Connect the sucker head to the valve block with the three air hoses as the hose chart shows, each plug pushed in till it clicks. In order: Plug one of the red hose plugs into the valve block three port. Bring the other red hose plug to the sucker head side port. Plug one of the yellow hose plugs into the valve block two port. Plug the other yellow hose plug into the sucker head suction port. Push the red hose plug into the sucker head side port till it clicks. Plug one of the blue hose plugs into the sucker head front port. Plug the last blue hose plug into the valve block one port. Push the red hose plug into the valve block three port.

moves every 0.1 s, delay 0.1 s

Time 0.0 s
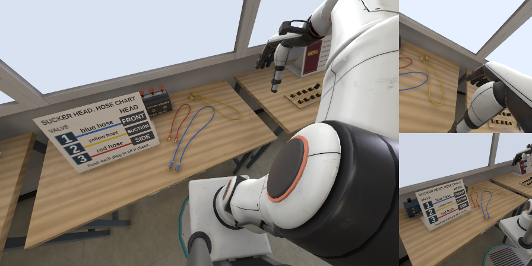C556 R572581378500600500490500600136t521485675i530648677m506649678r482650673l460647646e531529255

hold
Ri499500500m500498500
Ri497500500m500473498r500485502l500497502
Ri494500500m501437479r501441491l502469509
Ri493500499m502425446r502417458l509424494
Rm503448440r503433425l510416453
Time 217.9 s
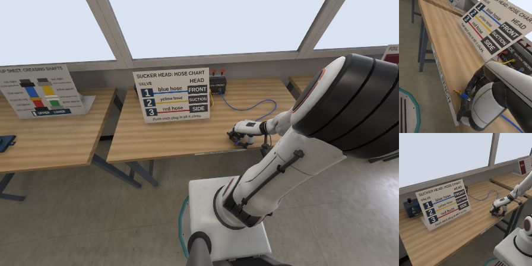C556 R557670347494600494423499564004t524548654i525587655m509561605r486557594l470556584e548530280

Rt500502501i500497501
Ri500497501
Rt500502501i500497501
Rt500502501i500496501
R500500498t500502501
R500497498t500498501i500501501
R499493499t501504498i501496498m500500499r500500498l500500499
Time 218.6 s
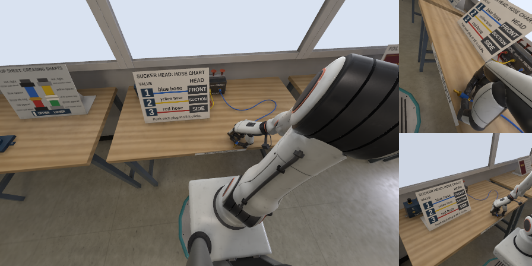C556 R557670347494600494423500564000t524551654i526583656m509561605r486557594l470556584e548529280

R499489500t502510494i502490494m500500496r500500496l500500496
R500487500t502517492i503484492m500500495r500500496l501500496
R500485500m500500495r500500496l501501496
R500483500m500500495r500500496l501501496
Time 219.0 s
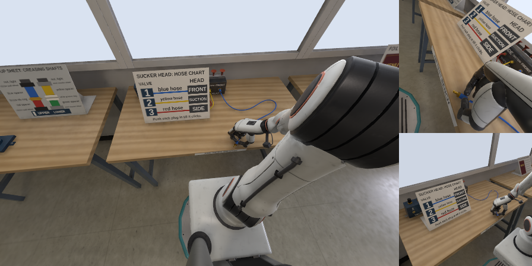C556 R557666347494600494423500564000t525552654i526581656m509561601r486557590l470556581e545529276

R500483500i502485491m500500496r499500496
R500489499m500500496r499501496l500501497
Rt503516492m500500496r500501496l500501497
Ri503485492m500500496r500501496l500501497
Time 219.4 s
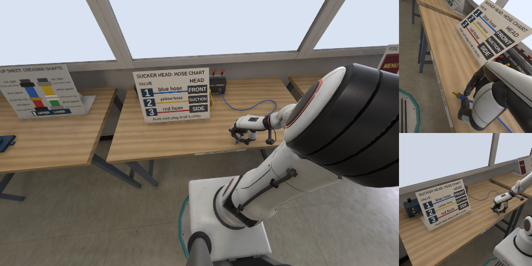C556 R557660347495600494423500564000t524552654i526581656m509561595r486557585l470557577e542528272

Rm500501496r500501497l500501497
R500501500t502515493i503486493r499502498
R500506500t502512494i502489494m500502498r499502498l500501498
R500512500t501509495i501491495
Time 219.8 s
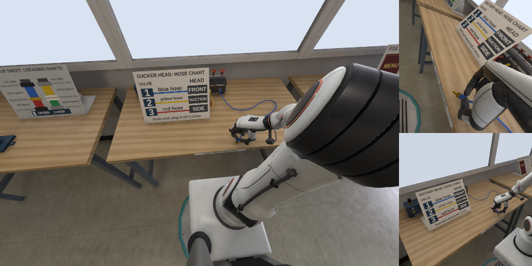C556 R557660347494600493423500564000t524552655i526581656m509562590r486558581l469559573e542528272

R500515500t501508496i501493496r500502499
R500514500t501507497i501494497r500502499
R500512500t501506497i501495497
R500509499t501505497i501495498
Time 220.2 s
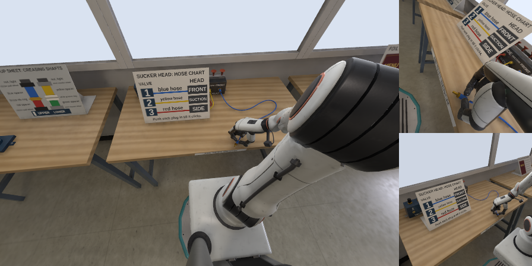C556 R557666347494600493423500564000t524552655i526581656m509564589r486561579l469559572e545529277

R500507500i501496498
R501505501
R502505501t500504498
R502505501
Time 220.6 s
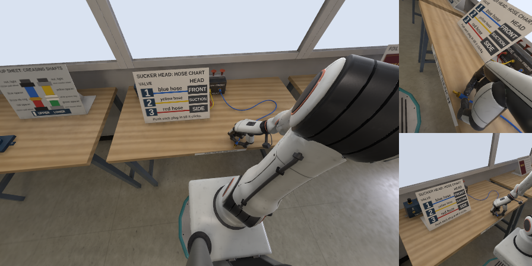C556 R557669347494600493423500564000t525552654i526581656m509564589r486561579l469559572e547529279

R501505501i500497499
R500505500
R500505500t500503500
hold
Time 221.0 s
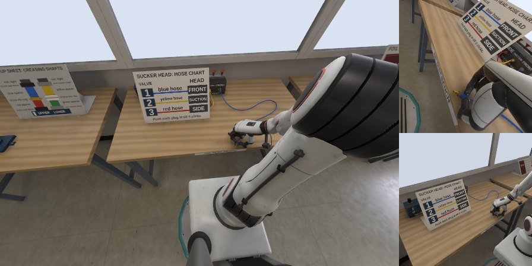C556 R557670348494600494423500564000t525552653i526580655m509564589r486561579l469559572e548530280

hold
Rt500505499i500496499m500500501r500500501l501500501
Rt501510497i502491497m500500502r500499502l501499502
Rt502515494i503486493
Rm501500500r499500500
R500500499t501515494m500500499r499501498l500501499
R500496499
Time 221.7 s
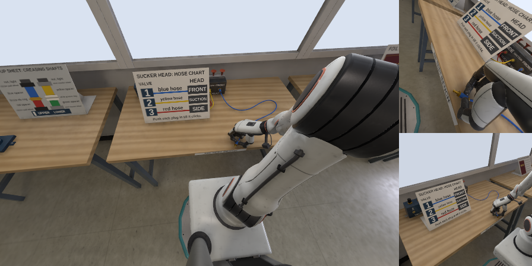C556 R557670348494600494423500564000t526553653i527580655m509564591r486560581l469558574e548530280

R500493499m500500499
R500490500
R500487500
R500485500
